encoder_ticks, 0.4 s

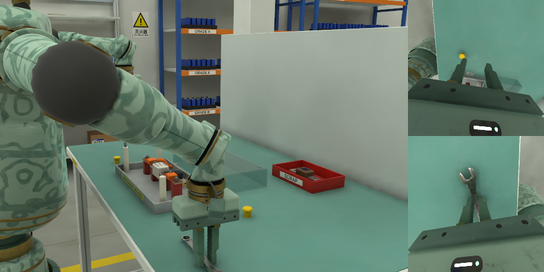R joints 82 91 -102 122 95 -77 -30, 330 -429 14, 0 0 -100, -100 6 0, 13. L joints 121 71 -112 123 127 -103 -7, 407 323 171, 0 0 -100, 100 0 0, 42. Torso joints 285. Base. Camera 25 -1007 392, 45 87 -22, 89 -46 0
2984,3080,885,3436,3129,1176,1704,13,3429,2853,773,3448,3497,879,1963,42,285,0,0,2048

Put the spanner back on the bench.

2983,3079,885,3436,3128,1177,1705,30,3429,2853,773,3448,3497,879,1963,42,285,0,0,2048
